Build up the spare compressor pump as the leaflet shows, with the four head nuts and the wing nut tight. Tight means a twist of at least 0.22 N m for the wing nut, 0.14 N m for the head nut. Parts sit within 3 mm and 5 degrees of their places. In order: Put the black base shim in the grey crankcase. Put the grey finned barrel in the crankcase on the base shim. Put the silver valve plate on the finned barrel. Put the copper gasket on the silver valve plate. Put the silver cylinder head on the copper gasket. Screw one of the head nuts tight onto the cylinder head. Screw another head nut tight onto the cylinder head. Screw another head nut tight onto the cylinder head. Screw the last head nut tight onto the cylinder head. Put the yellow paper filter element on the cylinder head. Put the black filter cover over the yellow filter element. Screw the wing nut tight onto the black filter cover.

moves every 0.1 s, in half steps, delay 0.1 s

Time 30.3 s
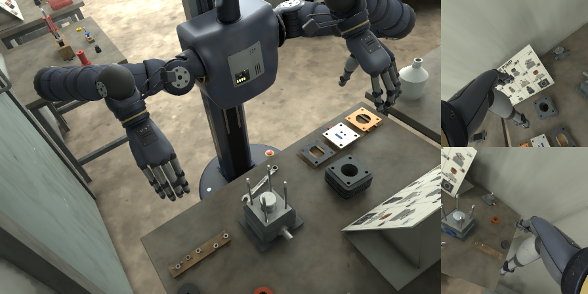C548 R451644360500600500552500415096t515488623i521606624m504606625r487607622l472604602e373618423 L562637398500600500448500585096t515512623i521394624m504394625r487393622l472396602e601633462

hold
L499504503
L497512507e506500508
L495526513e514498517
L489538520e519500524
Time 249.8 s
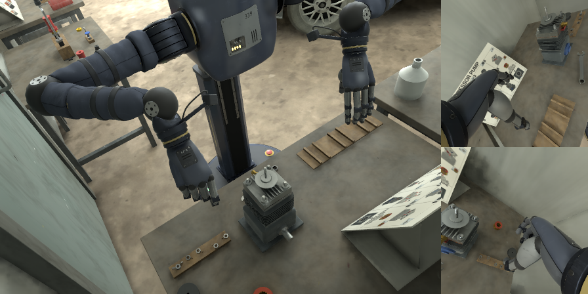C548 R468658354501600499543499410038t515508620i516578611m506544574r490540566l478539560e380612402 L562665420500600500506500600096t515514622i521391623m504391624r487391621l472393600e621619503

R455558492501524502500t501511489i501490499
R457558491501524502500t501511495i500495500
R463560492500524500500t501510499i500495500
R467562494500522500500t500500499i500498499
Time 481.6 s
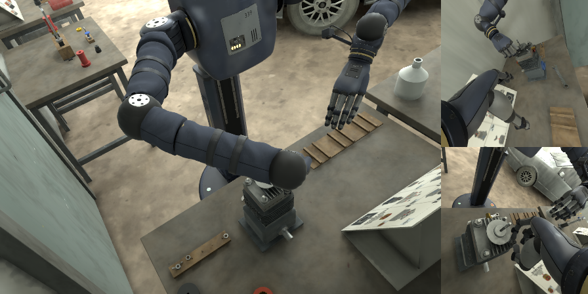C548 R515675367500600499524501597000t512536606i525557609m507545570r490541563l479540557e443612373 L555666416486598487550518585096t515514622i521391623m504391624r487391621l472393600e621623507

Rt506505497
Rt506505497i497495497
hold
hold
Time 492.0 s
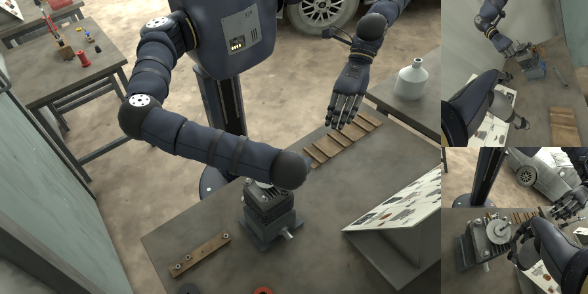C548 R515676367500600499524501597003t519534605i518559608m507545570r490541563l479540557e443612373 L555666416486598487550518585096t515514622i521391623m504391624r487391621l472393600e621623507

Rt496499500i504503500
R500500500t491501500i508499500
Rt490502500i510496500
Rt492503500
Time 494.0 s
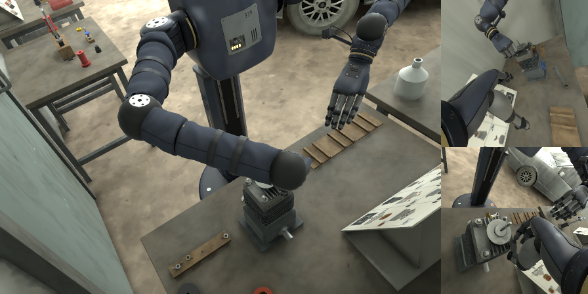C548 R515676367500600499524501597004t519533606i518561608m507545570r490541563l479540557e443612373 L555666416486598487550518585096t515514622i521391623m504391624r487391621l472393600e621623507

Rt493500500i507500500
Rt489502500i509497500
Rt490502500i507496500
Rt495503499i503495499
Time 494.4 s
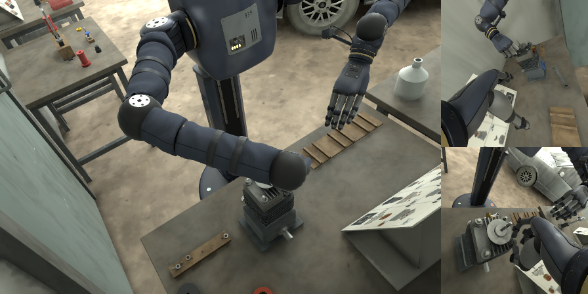C548 R515676367500600499524501597004t510533606i526561608m507545570r490541563l479540557e443613373 L555666416486598487550518585096t515514622i521391623m504391624r487391621l472393600e621623507

Rt502505499i499494498
Rt505508499i496492498
Rt506506499i496494498
hold
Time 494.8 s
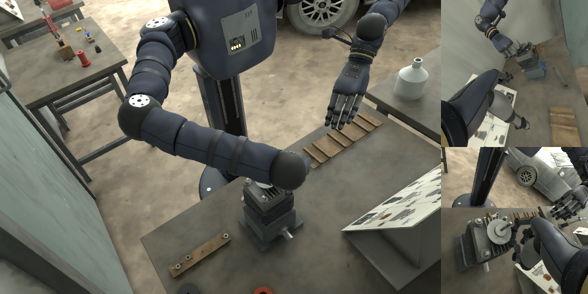C548 R515676367500600499524501597000t509537606i527555608m507545570r490541563l479540557e443612373 L555666416486598487550518585096t515514622i521391623m504391624r487391621l472393600e621623507

Rt506504498
Ri496496497
Rt506504497
Rt506505497i495496497
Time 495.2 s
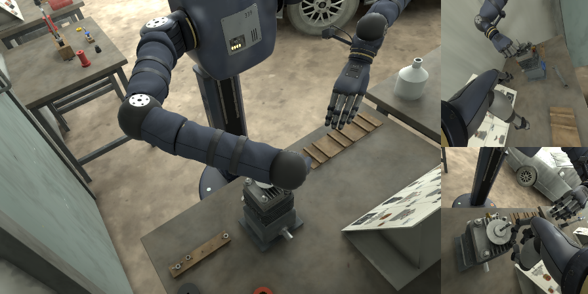C548 R515676367500600499524501597000t512536606i525557608m507545570r490541563l479540557e443612373 L555666416486598487550518585096t515514622i521391623m504391624r487391621l472393600e621623507

Rt506505497
Rt506505497i497495497
Ri498495497
Rt503499500i498501500
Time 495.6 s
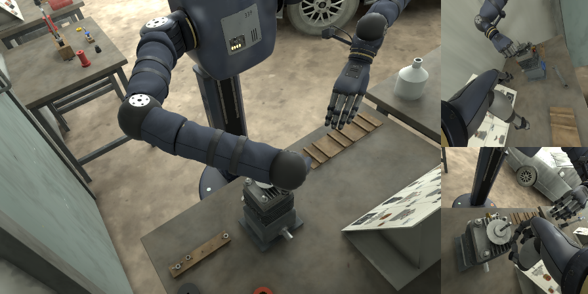C548 R515676367500600499524501597001t517535606i520558608m507545570r490541563l479540557e443612373 L555666416486598487550518585096t515514622i521391623m504391624r487391621l472393600e621623507

Ri499503500
Rt502497500i499505500
Rt499498500i501504500
R500500500t495499500i505502500
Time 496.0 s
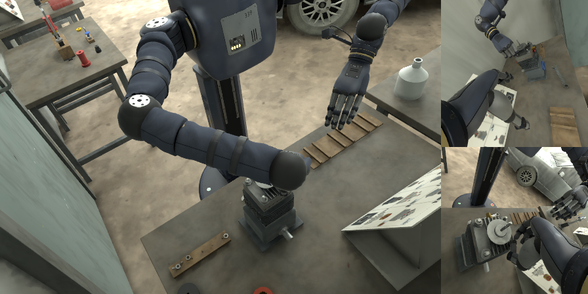C548 R515676367500600499524501597005t519533606i518562608m507545570r490541563l479540557e443613373 L555666416486598487550518585096t515514622i521391623m504391624r487391621l472393600e621623507

Rt491501500i509498500
Rt490502500i510496500
Rt493503500i505496500
Rt499504499i500495499
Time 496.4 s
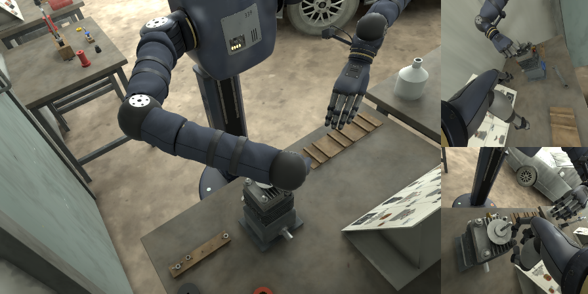C548 R515676367500600499524501597004t509534606i528560608m507545570r490541563l479540557e443613373 L555666416486598487550518585096t515514622i521391623m504391624r487391621l472393600e621623507

Rt504507499i496493498
Rt505507498i495492497
Rt505505499i497495498
hold
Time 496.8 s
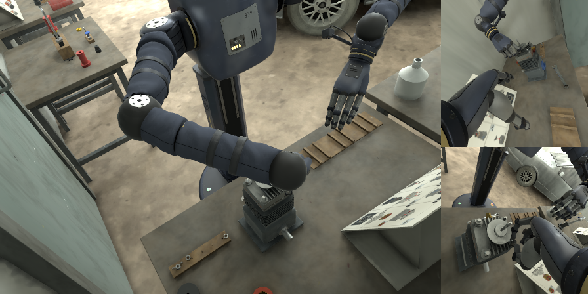C548 R515676367500600499524501597000t509537606i526556608m507545570r490541563l479540557e443612373 L555666416486598487550518585096t515514622i521391623m504391624r487391621l472393600e621623507

Rt506504497i497496497
Rt507504497i496496497
Rt507504497i495496497
Rt506505497
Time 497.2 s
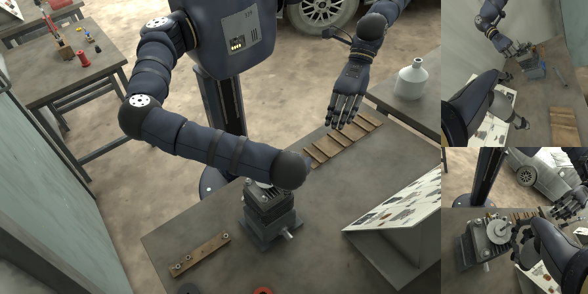C548 R515676367500600499524501597000t513535606i524557609m507545570r490541563l479540557e443612373 L555666416486598487550518585096t515514622i521391623m504391624r487391621l472393600e621623507

Rt505505497i496495497
Rt505505497
Ri499495497
Rt502499499i499502499
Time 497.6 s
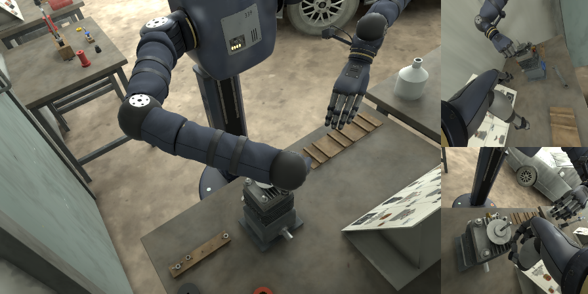C548 R515676367500600499524501597001t517535606i518558609m507545570r490541563l479540557e443612373 L555666416486598487550518585096t515514622i521391623m504391624r487391621l472393600e621623507

Rt502498499i499505499
Rt501497500i500505500
Rt497498500i504503500
Rt492500500i508499500
